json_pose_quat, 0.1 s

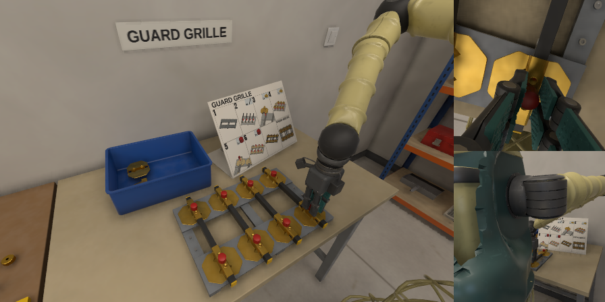R 443 4 58, 0 0 -100, -12 -99 0, 16. Base. Camera 275 468 555, 64 -50 -58, -60 -80 1
{"arm": {"position": [0.443, 0.004, 0.058], "rotation": [0.000, 0.998, -0.061, -0.001], "gripper": 0.016}, "base": [0.000, 0.000, 0.000]}

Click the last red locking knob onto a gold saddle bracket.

{"arm": {"position": [0.443, 0.004, 0.056], "rotation": [0.001, 0.998, -0.061, 0.000], "gripper": 0.000}}
